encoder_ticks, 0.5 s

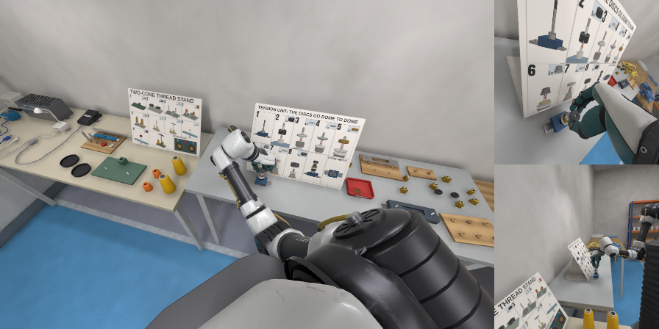R joints 19 1 91 -38 -111 85, 428 -347 93, 1 -1 -100, -16 -99 0, 16, tips 15 30 124, 24 60 125, 6 63 125, -10 43 56, -22 42 51. Torso joints 440. Base. Head -32 50. Camera 59 -45 688, 54 -34 -77, -53 -85 0
2260,2065,3085,1611,790,3017,16,15,30,124,24,60,125,6,63,125,-10,43,56,-22,42,51,440,0,0,2048,1683,2617

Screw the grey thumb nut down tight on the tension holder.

2268,2065,3074,1613,773,3034,24,15,25,124,24,64,126,6,68,126,-10,43,55,-21,42,51,440,0,0,2048,1683,2617
